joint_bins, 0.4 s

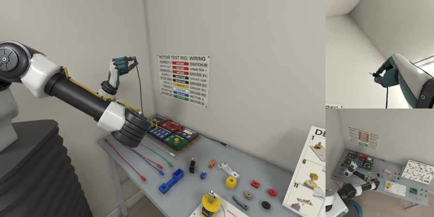R joints -21 52 120 -97 -106 94, 255 -458 504, 21 -94 28, -30 21 93, 2, tips 14 32 126, 17 53 126, 6 45 63, -10 43 55, -22 41 51. Torso joints 452. Base. Camera -459 -511 580, 91 -7 -41, -11 -99 -7

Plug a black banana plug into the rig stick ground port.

138 138 131 133 124 119 0 128 128 128 128 128 128 128 128 128 128 128 128 128 128 128 128 128 128 128
